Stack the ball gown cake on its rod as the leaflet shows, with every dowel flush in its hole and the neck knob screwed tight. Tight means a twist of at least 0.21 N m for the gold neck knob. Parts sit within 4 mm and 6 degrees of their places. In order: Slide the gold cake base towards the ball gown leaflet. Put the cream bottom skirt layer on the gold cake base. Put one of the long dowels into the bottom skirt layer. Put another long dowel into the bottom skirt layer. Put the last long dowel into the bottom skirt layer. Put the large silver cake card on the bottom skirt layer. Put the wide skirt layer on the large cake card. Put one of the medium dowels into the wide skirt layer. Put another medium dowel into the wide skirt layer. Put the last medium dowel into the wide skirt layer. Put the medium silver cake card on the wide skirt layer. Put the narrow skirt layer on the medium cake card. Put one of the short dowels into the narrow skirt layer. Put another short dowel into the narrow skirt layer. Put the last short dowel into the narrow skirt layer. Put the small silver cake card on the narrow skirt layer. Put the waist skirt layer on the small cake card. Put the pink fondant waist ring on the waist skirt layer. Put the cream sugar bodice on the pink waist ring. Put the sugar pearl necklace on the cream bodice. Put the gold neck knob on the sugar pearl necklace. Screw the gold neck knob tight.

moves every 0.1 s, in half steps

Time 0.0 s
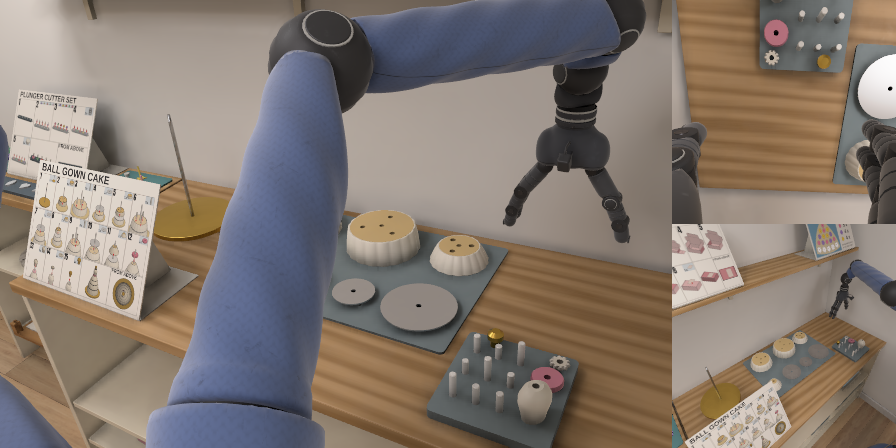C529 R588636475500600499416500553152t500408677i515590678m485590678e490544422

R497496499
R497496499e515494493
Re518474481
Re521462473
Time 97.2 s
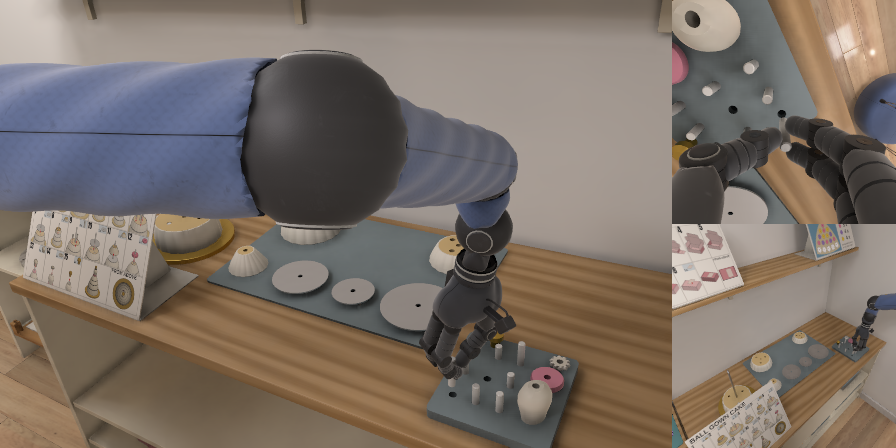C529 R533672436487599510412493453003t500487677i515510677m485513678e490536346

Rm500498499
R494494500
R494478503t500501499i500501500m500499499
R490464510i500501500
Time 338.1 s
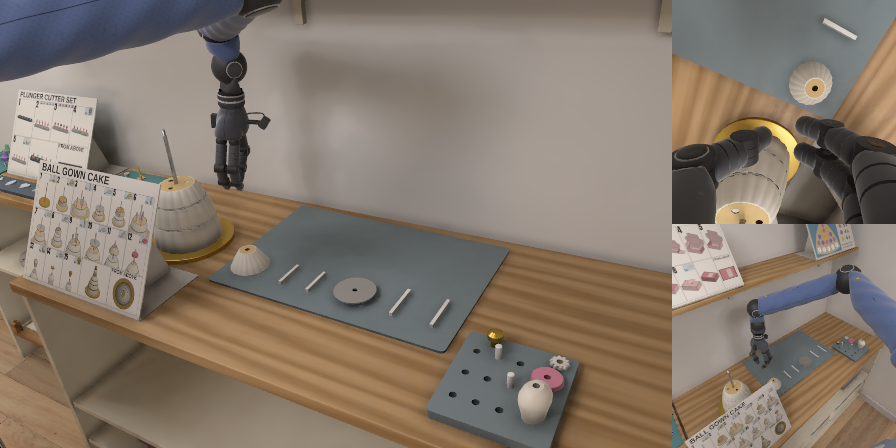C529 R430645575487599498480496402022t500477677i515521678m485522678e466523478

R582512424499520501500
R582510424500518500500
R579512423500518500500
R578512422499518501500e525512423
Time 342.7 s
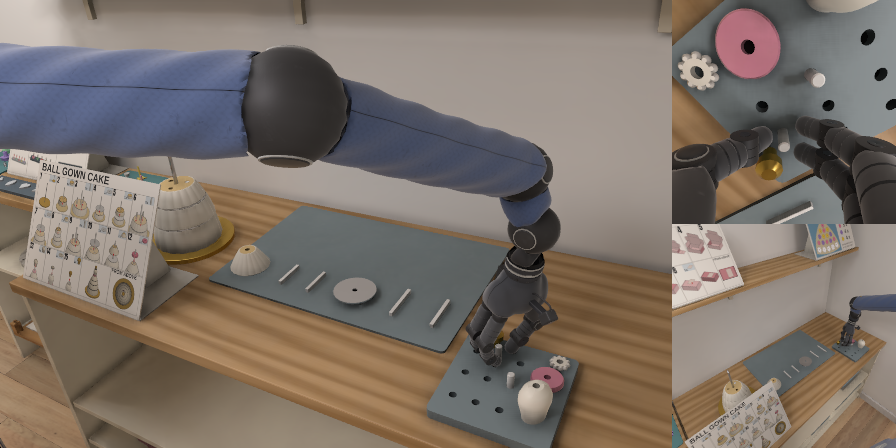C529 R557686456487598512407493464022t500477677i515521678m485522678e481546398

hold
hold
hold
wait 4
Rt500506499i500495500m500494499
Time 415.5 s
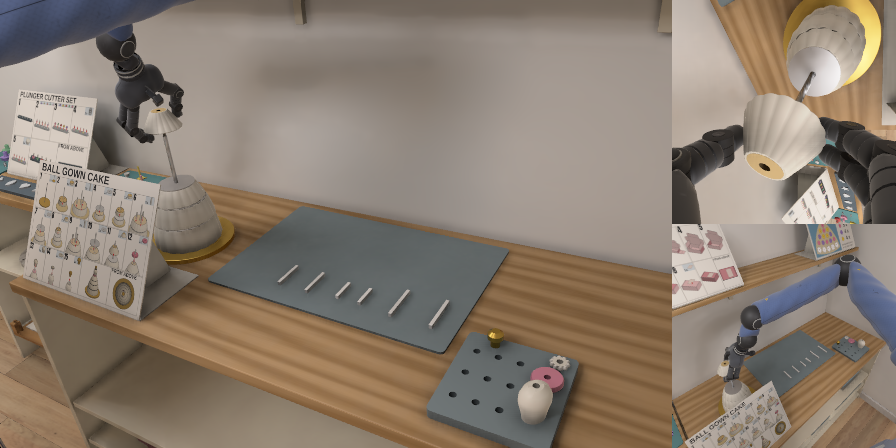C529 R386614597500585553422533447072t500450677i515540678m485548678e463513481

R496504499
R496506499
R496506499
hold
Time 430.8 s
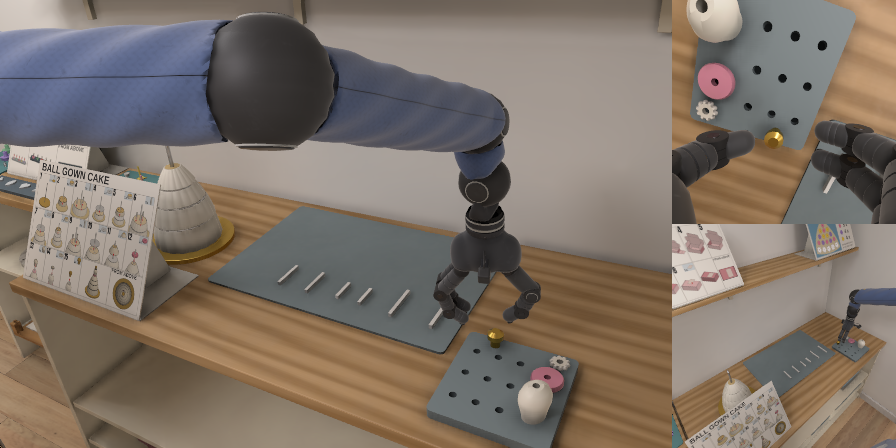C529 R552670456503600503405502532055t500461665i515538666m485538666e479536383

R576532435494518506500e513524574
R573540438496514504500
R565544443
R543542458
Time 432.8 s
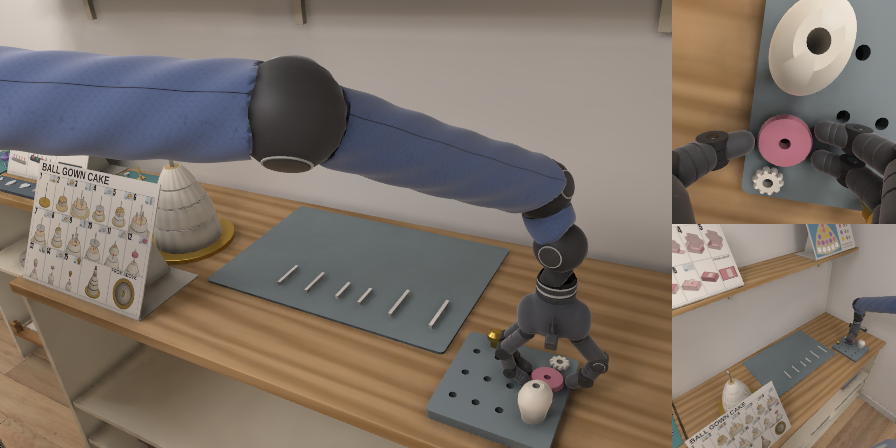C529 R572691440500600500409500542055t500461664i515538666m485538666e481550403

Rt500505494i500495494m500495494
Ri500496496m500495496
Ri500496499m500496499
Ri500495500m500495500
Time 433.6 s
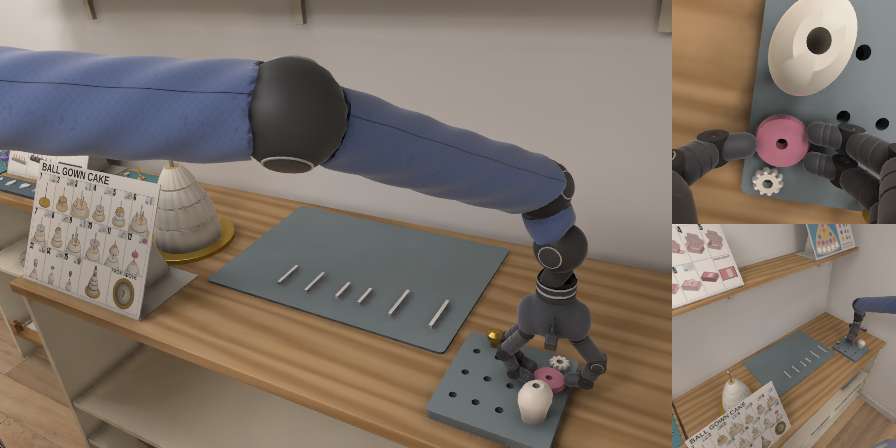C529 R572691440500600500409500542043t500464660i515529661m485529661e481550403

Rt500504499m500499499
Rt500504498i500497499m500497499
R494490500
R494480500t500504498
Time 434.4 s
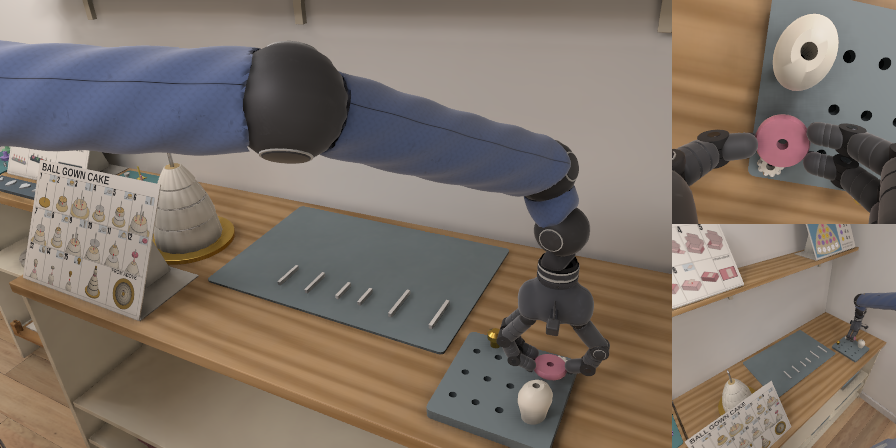C529 R572683440500600500409500542043t500464659i515530661m485530660e481546399

R497476500
hold
hold
hold
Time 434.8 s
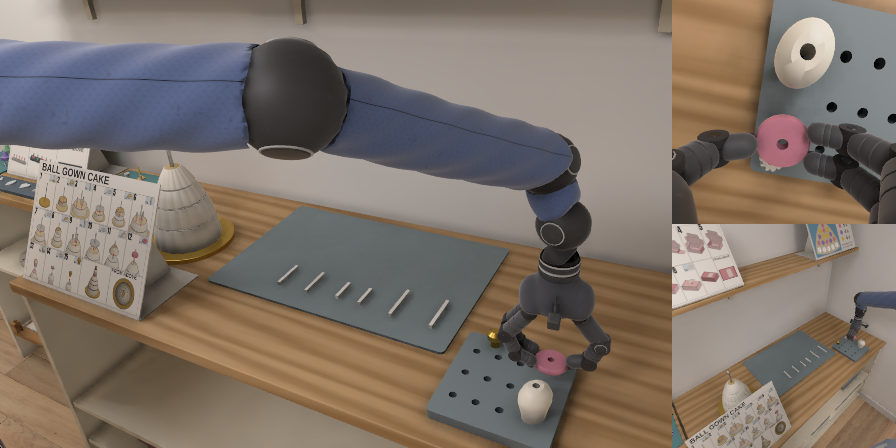C529 R573681440499600500409499542043t500464659i515530661m485530660e481545399

hold
hold
R494492500
R494492500
hold
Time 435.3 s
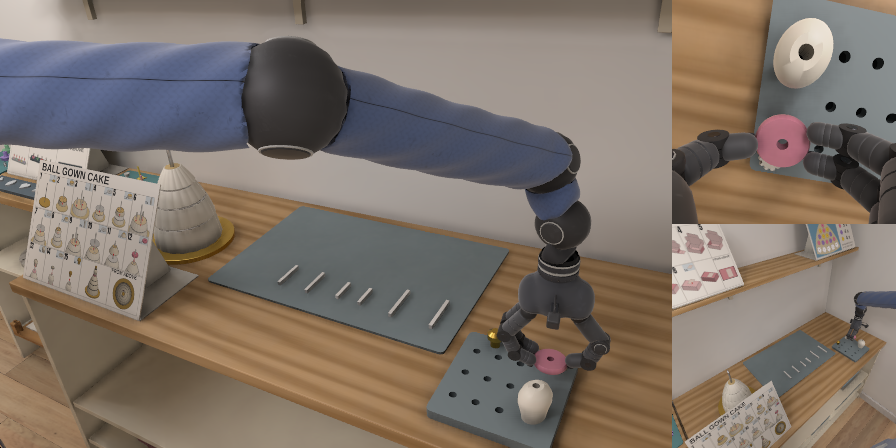C529 R572681440499600500409500542043t500464659i515530661m485530660e481545399

hold
R476472512
R454448530500498500500e496470479
R436438546500490500500e498466475
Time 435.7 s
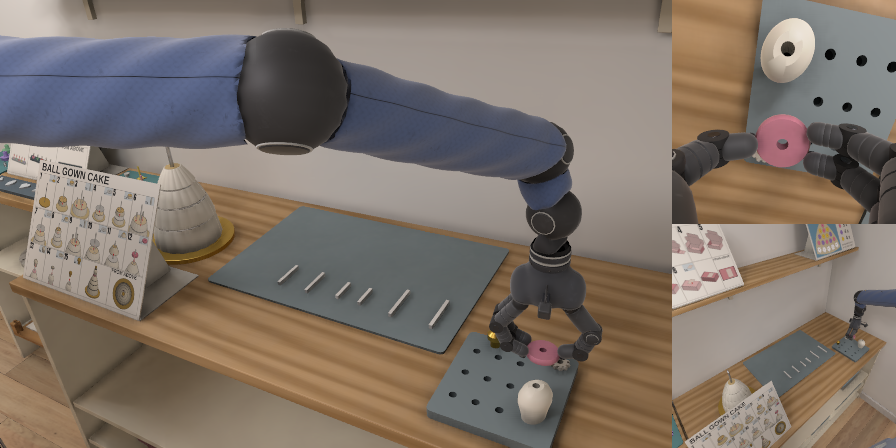C529 R568676443500600500409500541043t500464659i515530661m485530660e480540394

R424442557500482500500
R418448562499478501500
R418452565500478503500e500478497
R420456569500480503500
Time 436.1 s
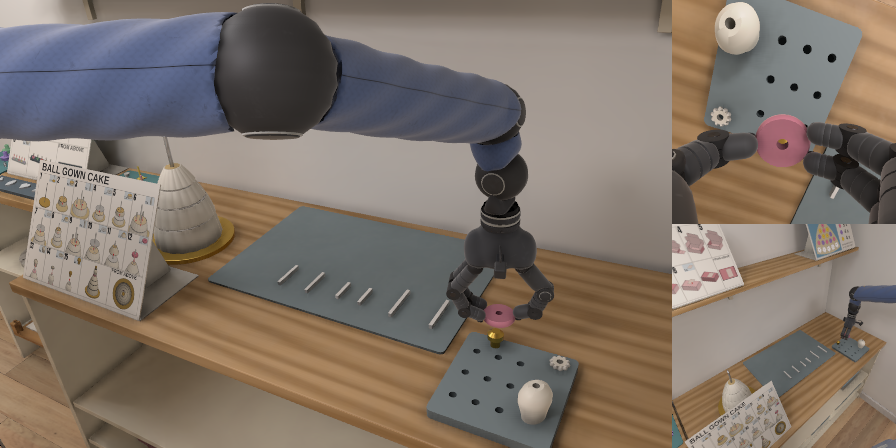C529 R552665456501600500404501527043t500464659i515530661m485530660e479534386

R418456568500480503500
R417458567500480503500
R414458566499480501500
R415460568499480501500e505484526
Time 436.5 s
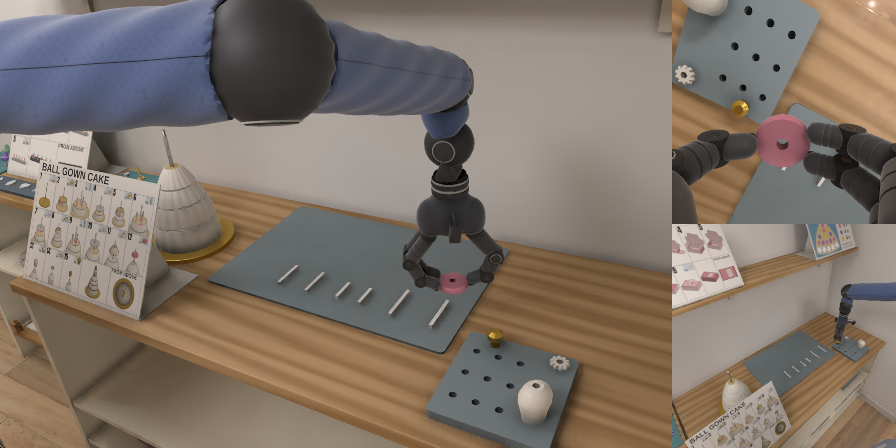C529 R535657470501600499401501513043t500464659i515530661m485530660e479531385

R417462569500480503500e505482528
R417462569500482503500e505484531
R415462568499482501500t500505497m500498499e505486534
R417460569499482501500
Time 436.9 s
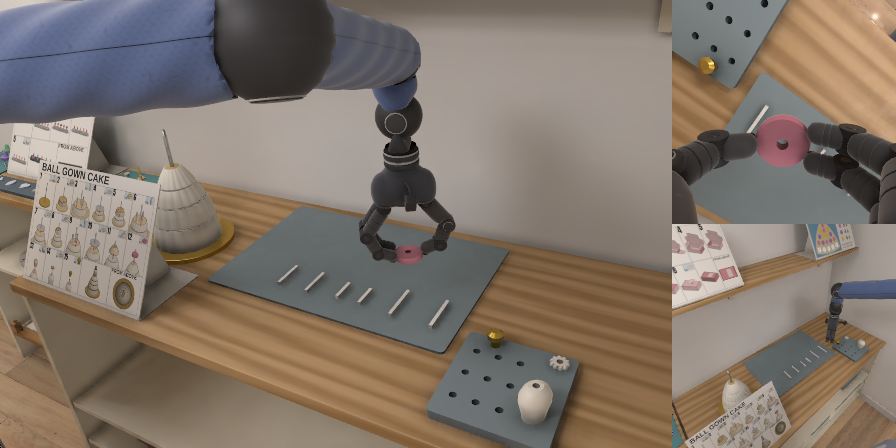C529 R518649485501600499400501499043t500464659i515530661m485530660e480527390

R415464571500482503500
R414464569500482503500
R415464568501482501500e505484551
R417464569500482500500e505482557
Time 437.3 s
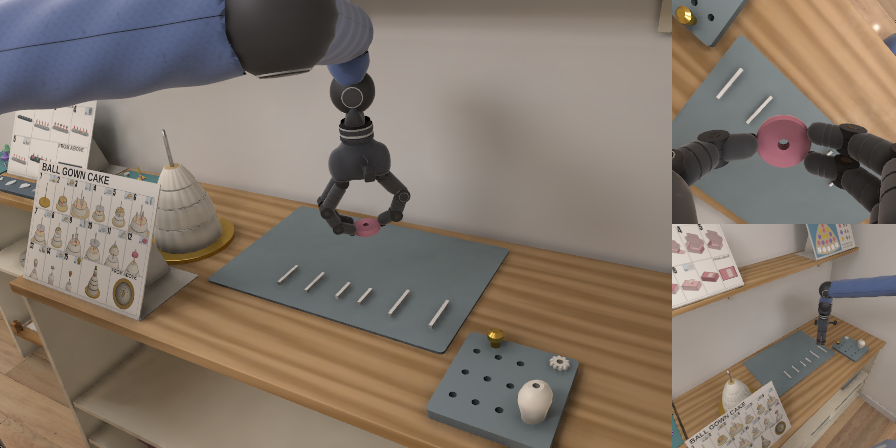C529 R500642500501600499401501485043t500465658i515530661m485530660e481523400

R417464569500482500500e503482561
R415466568499482501500e502482562
R417466569500482503500e500484564
R415466571501482501500e496468571
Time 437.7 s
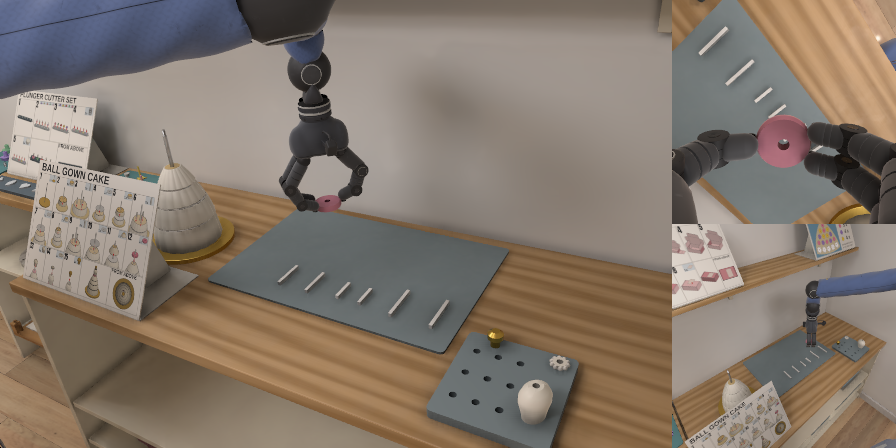C529 R483635515501600499404501472043t500465658i515530661m485530660e481518413

R414466569500482500500e492454578
R417464569500482500500e489458580
R415464568499482501500e489474578
R415466568500482503500e487482576
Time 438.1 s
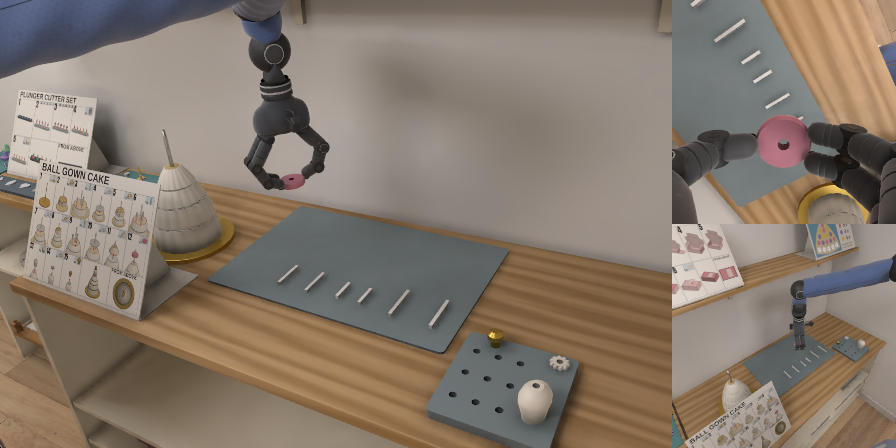C529 R465628530501600499409501459043t500465658i515530661m485530660e479509430

R417466569501482501500e483474578
R417466569500482500500e475452583
R415466568500482500500e469450586
R415466568500482500500e469464583
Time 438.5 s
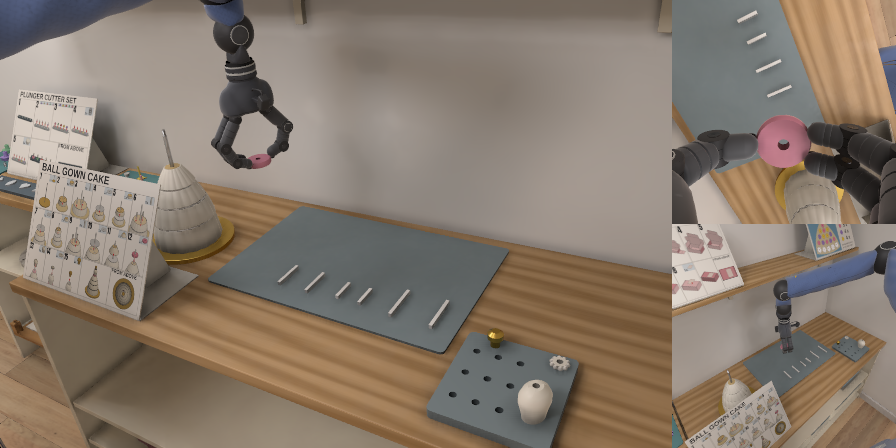C529 R447622546501600499415501447043t500465658i515530661m485530660e473500448

R415466568500482500500e470478579
R417466569500482500500e469482577
R417468569501482501500e463482580
R415470571500480500500
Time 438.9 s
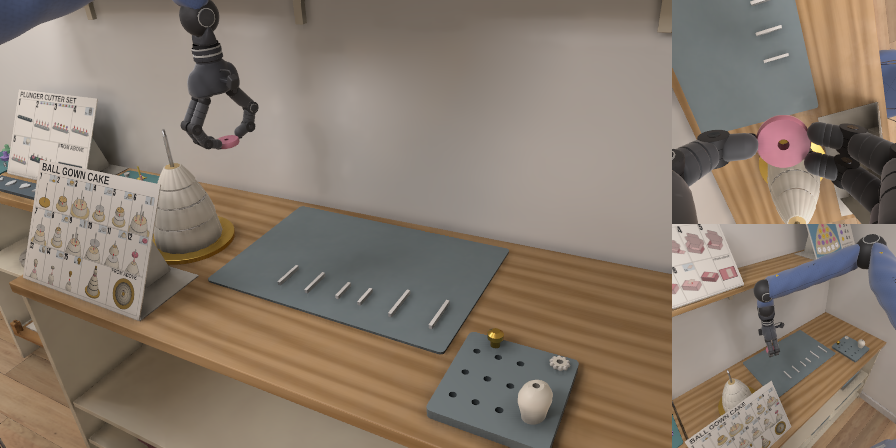C529 R430615561502600499423500436043t500465658i515530661m485530660e465494466

R413470571500480500500
R413474571500480500500
R414478569503480500500e452488577
R415480571503480500500e446490580
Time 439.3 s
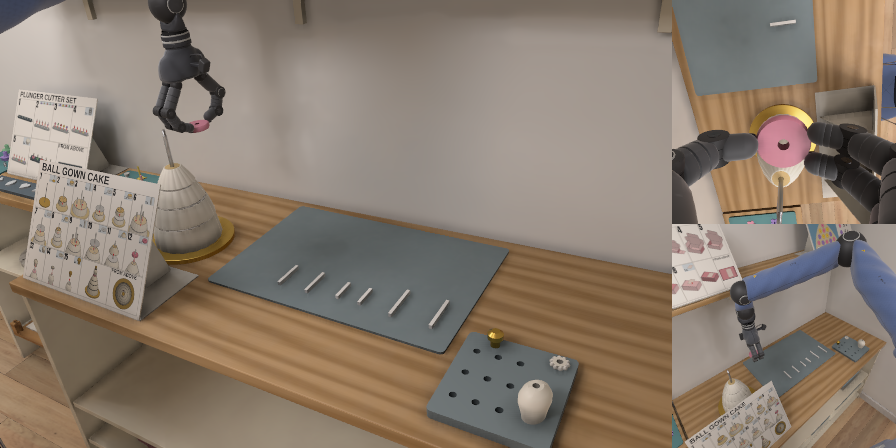C529 R412610576502600499433501425043t500465658i515530661m485530660e454490484

R414484569500480500500e444494580
R413492571500480500500e439500581
R413500571501482499500e438504580
R418508568e441512574
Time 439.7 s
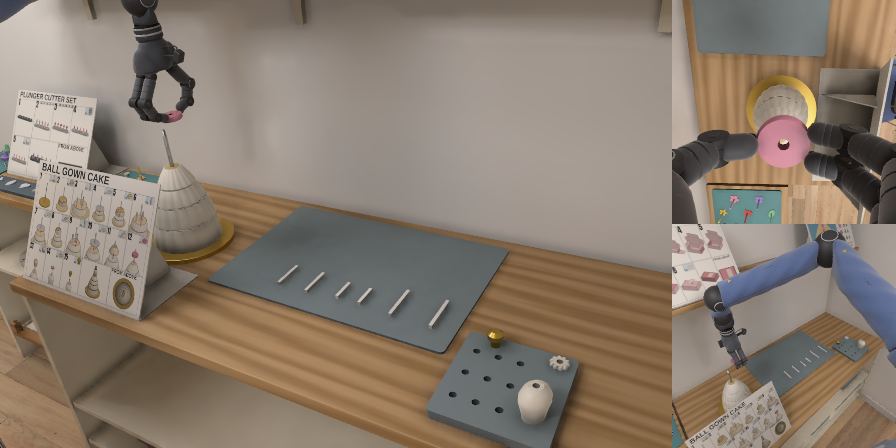C529 R394609592502600499445501417043t500465658i515530661m485530660e441489502

R425512561e445518567
R443514544501500501500
R461510529
R481506512
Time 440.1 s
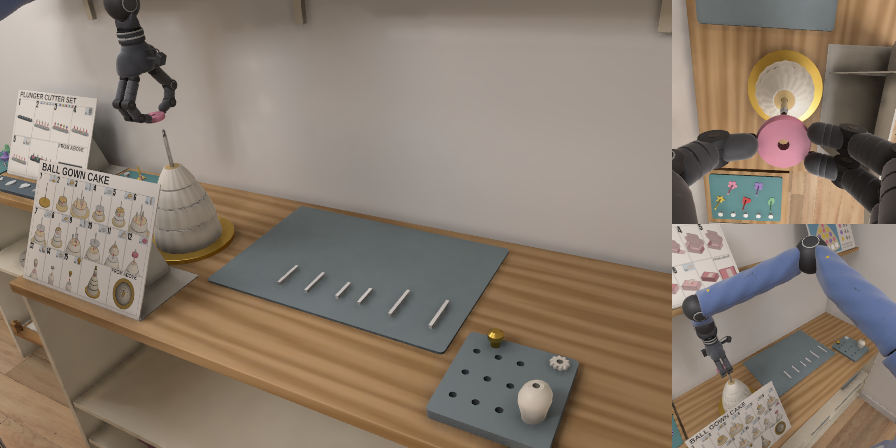C529 R381612602502600499446500416043t500465658i515530661m485530660e431492513

hold
hold
hold
hold
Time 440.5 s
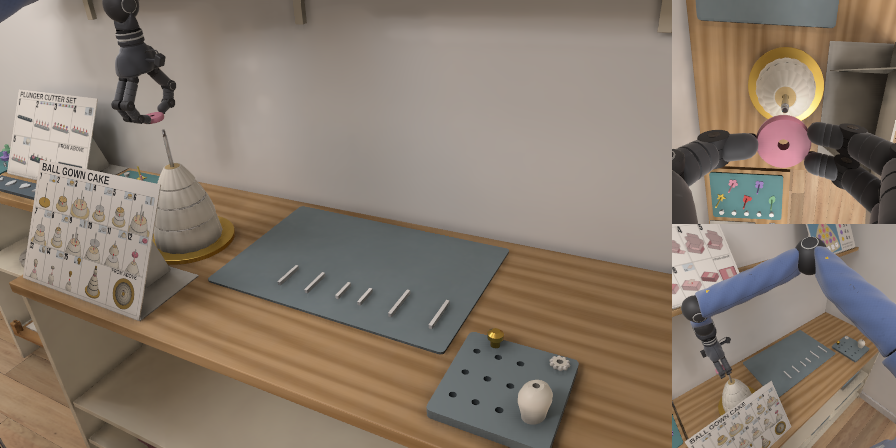C529 R381612602502600500446501416043t500465658i515530661m485530660e431492513

hold
hold
R497500500
hold
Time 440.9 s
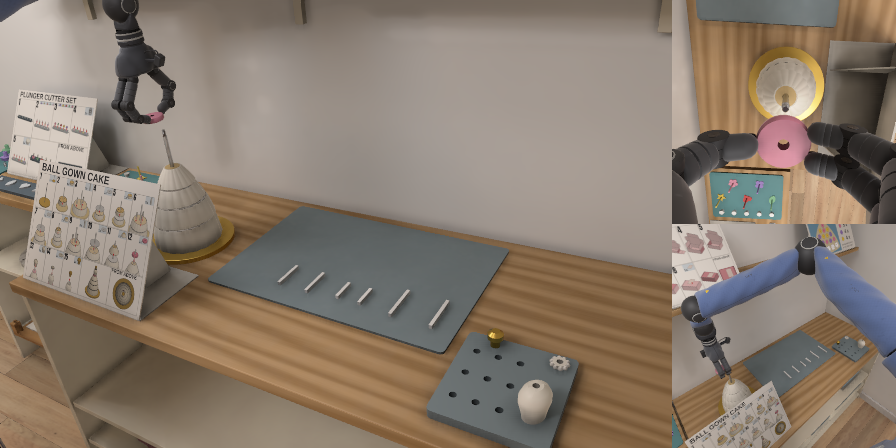C529 R381612603502600500446501416043t500465658i515530661m485530660e431492513

hold
hold
R510502490
R523508481
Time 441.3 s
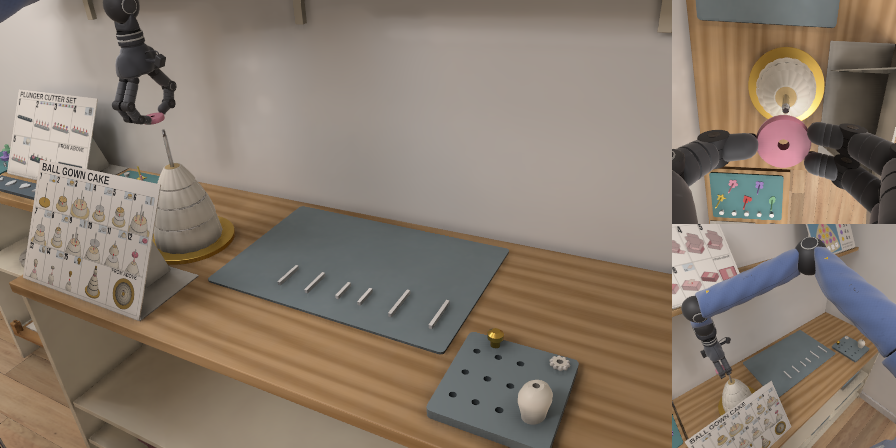C529 R382613602502600500446501416043t500465658i515530661m485530660e432492513

R524514479
R519516485
R509512492
R500506497
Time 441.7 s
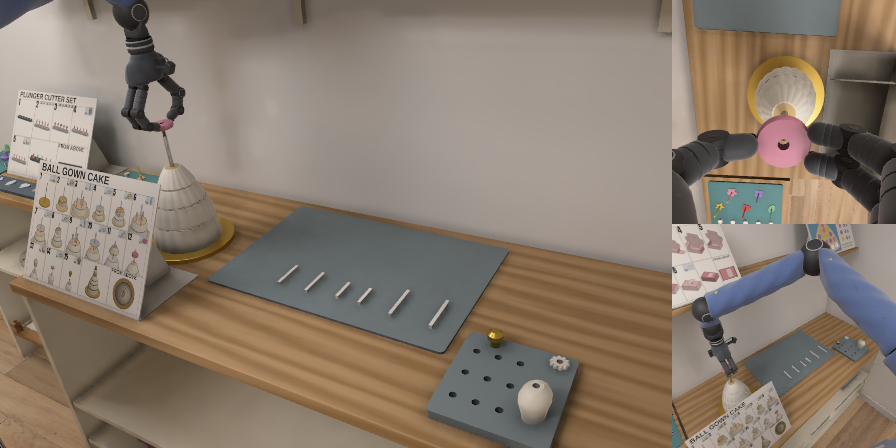C529 R387616599502600500446501416043t500465658i515530661m485530660e435494510

R494504500
R494506500
R496506499
R497506497
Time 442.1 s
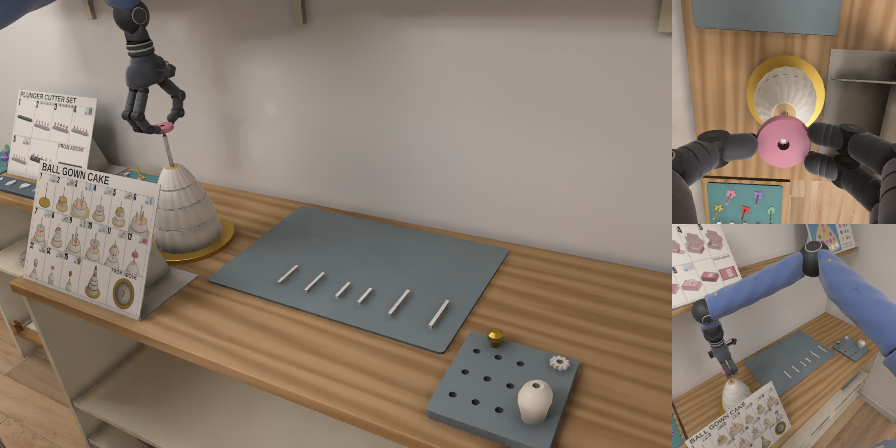C529 R387618599502600500446501416043t500465658i515530661m485530660e436496510

R499504499
R497500500
hold
hold
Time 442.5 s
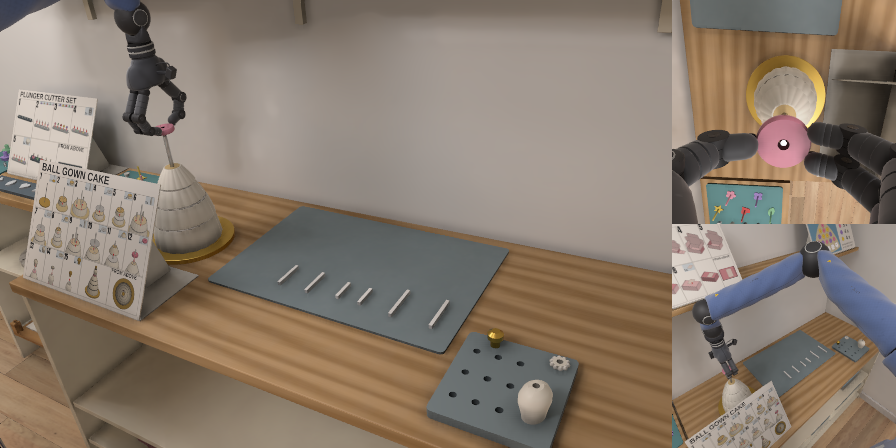C529 R387619599502600500446501416043t500465658i515530661m485530660e436496510

R496508499
R496520499
R496532499
R497536500e497522511
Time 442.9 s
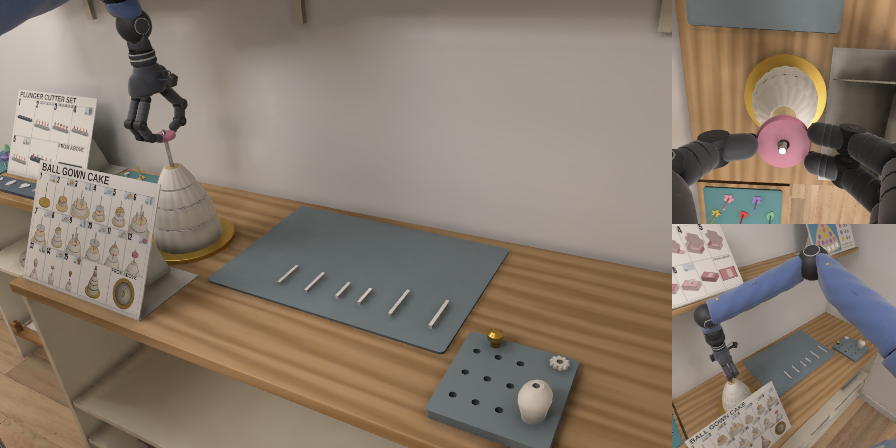C529 R387623599502600500446501416043t500465658i515530661m485530660e436499511

R497550500
R497562500
R496560499
R496544499
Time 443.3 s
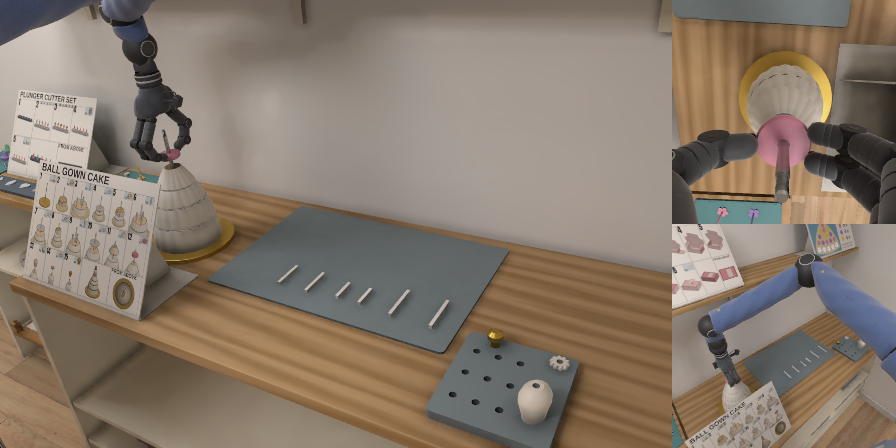C529 R387636599502600499446500416043t500465658i515530661m485530660e436506514

R496532499
R496522499
R496510499
hold
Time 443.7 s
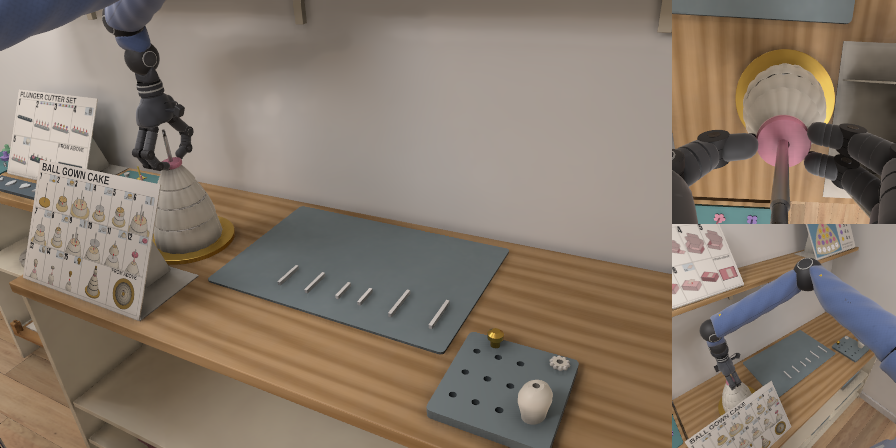C529 R386641599502600500446501416043t500465658i515530661m485530660e436510515

hold
R499498499
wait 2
R499498499
hold
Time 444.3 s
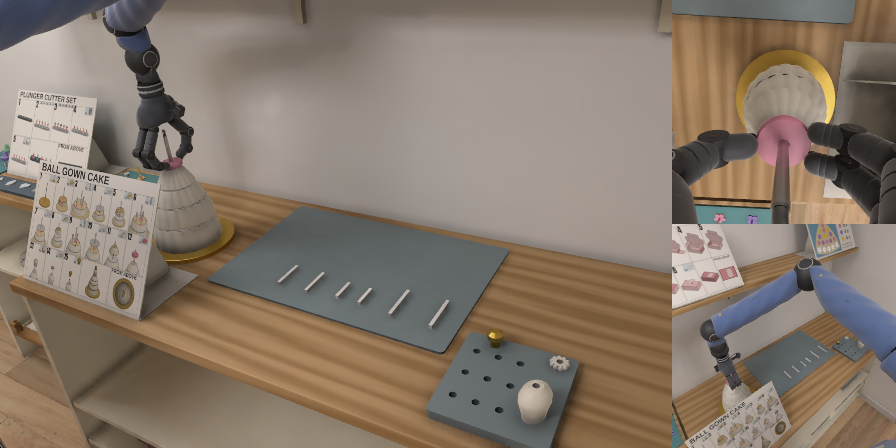C529 R387642599502600500446501416043t500465658i515530661m485530660e436510515

hold
Rt500503499i500497499m500498500
Rt500501500i500499500m500499500
Rt500499501i500501500m500501500
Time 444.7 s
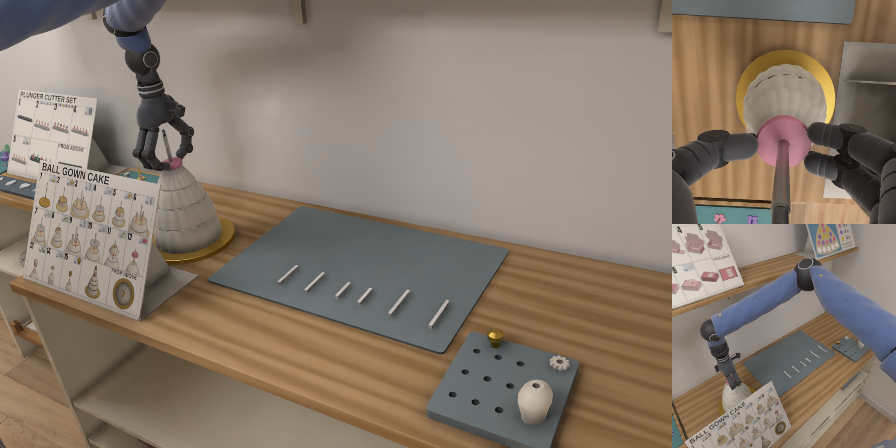C529 R387642599502600500446501416043t500465658i515530661m485531660e436510515

Rt500498504i500503500m500502500
Rt500497505i500504500m500504500
Rt500495509i500509508m500509508
Rt500496505
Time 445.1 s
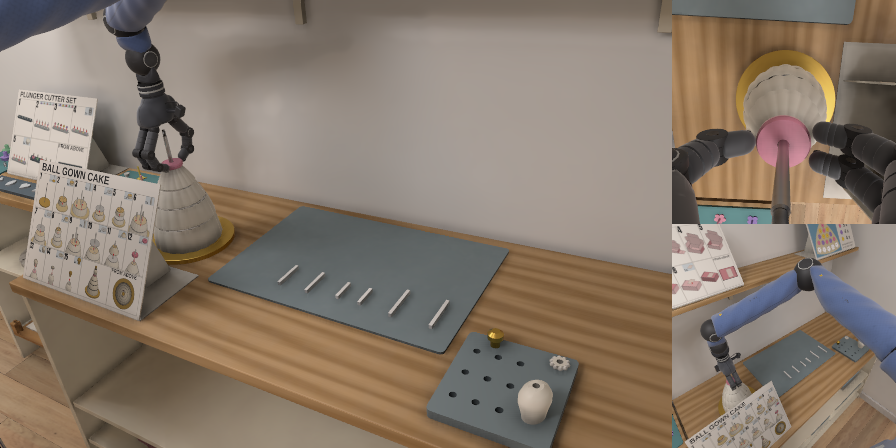C529 R387642599502600500446501416052t500461665i515536663m485535663e436510515

Rt500497503i500505506m500505506
hold
Rt500497501
Rt500500499
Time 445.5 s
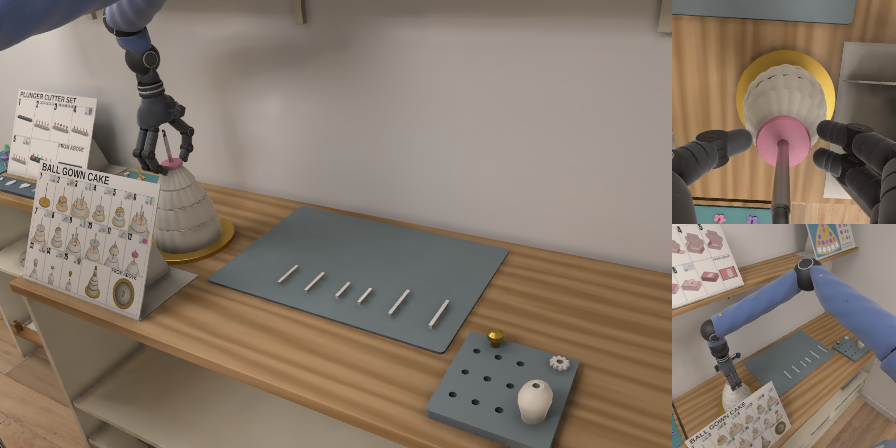C529 R387642599502600500446501416061t500457668i515541669m485541669e436510515

Rt500500499
hold
hold
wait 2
R496494499
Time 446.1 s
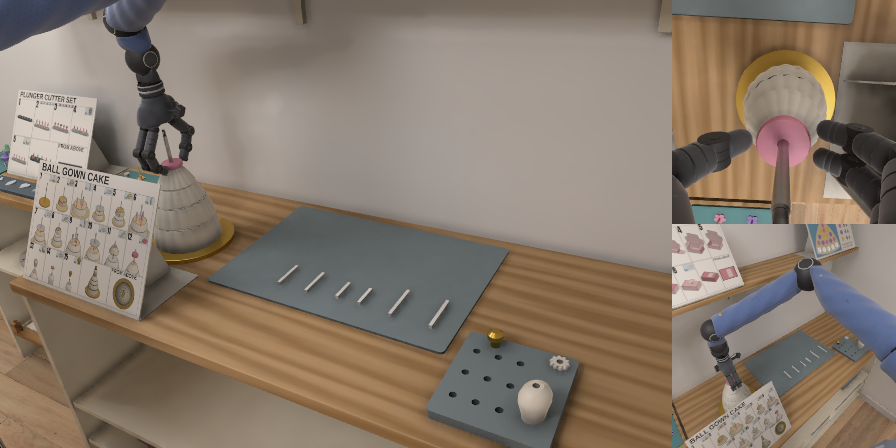C529 R387642599502600500446501416060t500458667i515541669m485540669e436510515

R496484499
R497472500
R497464500
R496464499e497480497
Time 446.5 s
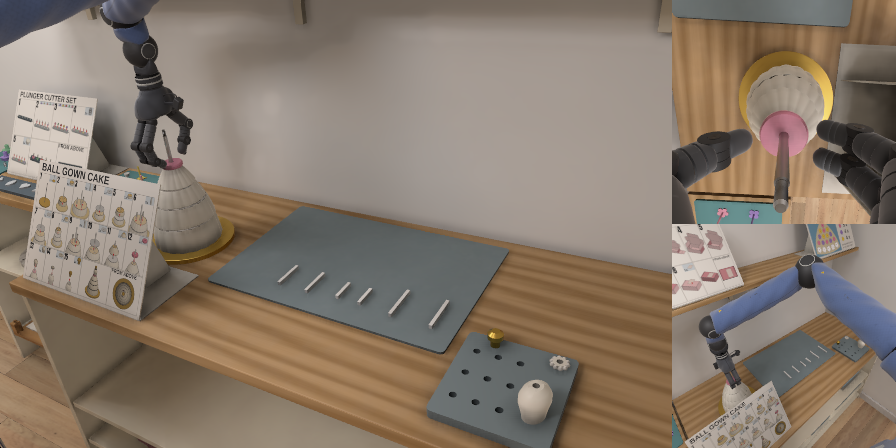C529 R387637599502600500446501416060t500458667i515541669m485540669e436507514

R496474499e496482499
R497488500e496494501
Re499508504
hold
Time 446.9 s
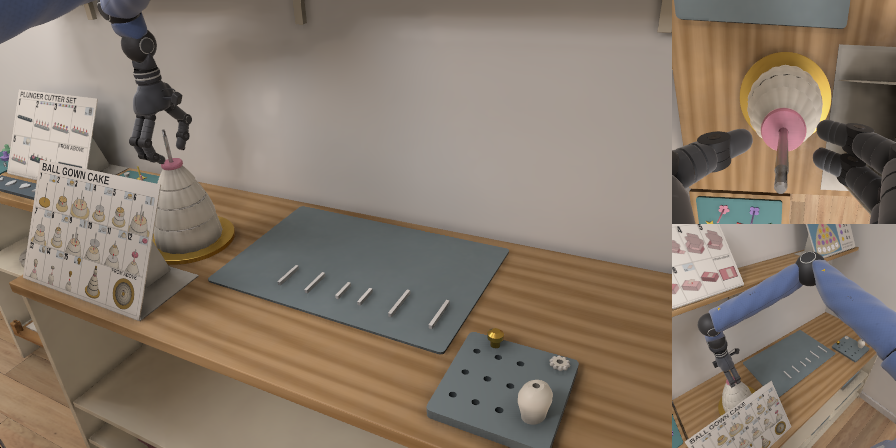C529 R387634599502600500446501416060t500458667i515541669m485540669e436505513

hold
R522492479
R547486460
R569484442500508500500
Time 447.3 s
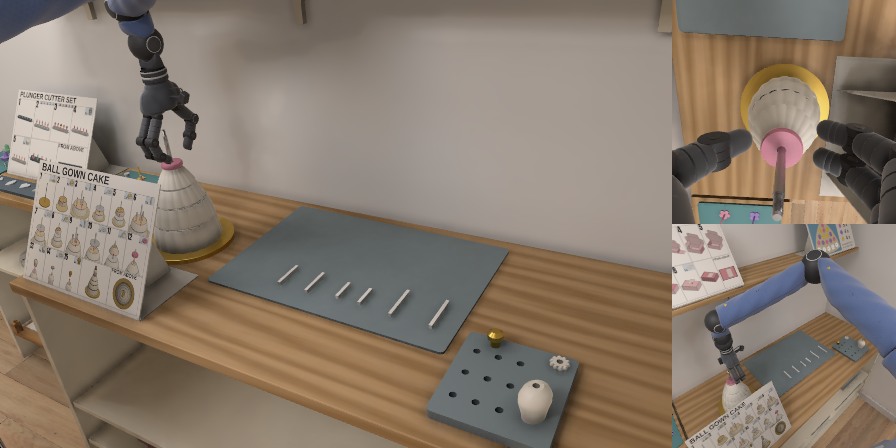C529 R394633594502600500445501416060t500458667i515541669m485540669e440504508

R577490430500516500500e561494427
R580496425500522500500e561502425
R579500423500528500500e559510423
R576504423499530501500e558512419
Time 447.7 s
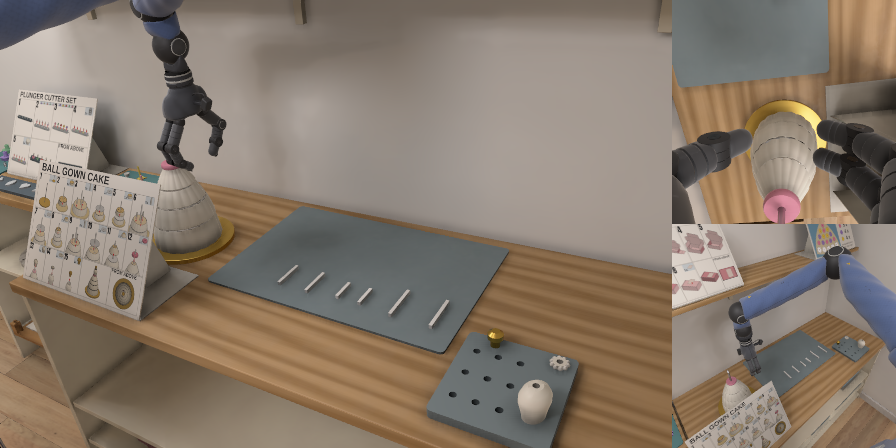C529 R412632578502600500431501428060t500458667i515541669m485540669e454503491

R576504423499528501500e554512417
R575506422499528501500e551512415
R575508422499528499500
R576508421499526499500
